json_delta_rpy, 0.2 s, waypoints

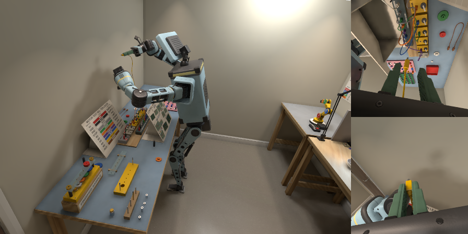R 487 202 656, 68 68 -26, 68 -72 -14, 11. L 452 202 372, -17 -50 -85, 95 -32 0, 32. Base. Camera -166 1584 995, 14 -86 -49, -98 -21 8

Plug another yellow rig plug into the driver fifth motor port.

{"right": {"grip": 0.00}, "left": {"position": {"x": -4.3, "y": -10.8, "z": -9.1}, "rotation": {"roll": -0.7, "pitch": 0.0, "yaw": -2.5}}, "base": {"forward": -0.2, "left": 0.1, "turn_left": 0.0}}
